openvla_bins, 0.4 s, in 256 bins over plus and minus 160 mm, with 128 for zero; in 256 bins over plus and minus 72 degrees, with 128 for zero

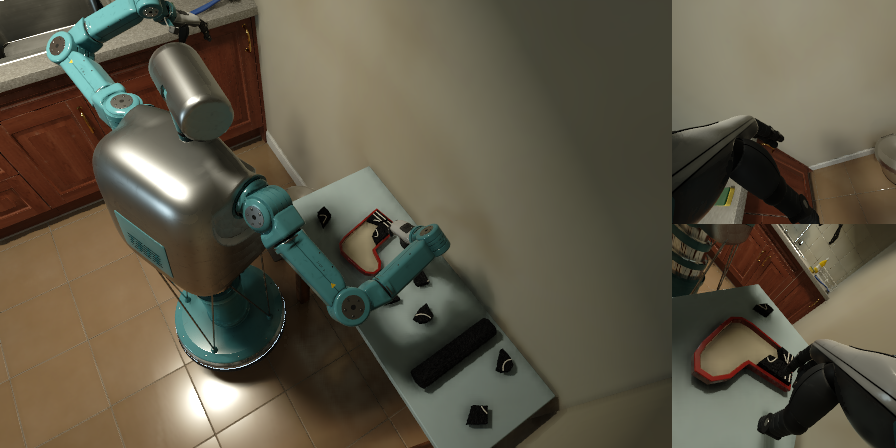R 194 60 1339, 4 45 89, -51 -75 41, 45, tips 15 6 124, 15 87 126, 6 44 74. L -452 -570 1392, -6 51 86, -58 68 -45, 96, tips 15 12 123, 21 -106 124, 4 -106 125. Base. Camera 2055, 6 -51 -86

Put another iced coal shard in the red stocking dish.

183 196 92 129 167 162 119 128 128 128 128 128 128 128 128 128 128 128 128 128 128 128 255 128 128 128 128 128 128 128 128 128 128 128 128
